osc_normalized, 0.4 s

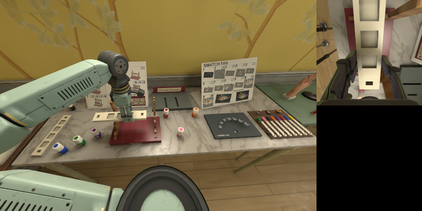R 547 173 157, 0 -1 -100, 99 14 0, 49. Base. Camera 237 8 548, 70 6 -72, 9 -100 0

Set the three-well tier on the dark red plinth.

[0.146, -0.295, -0.087, 0.000, 0.000, 0.000, 0.34, 0.000, 0.000, 0.000]
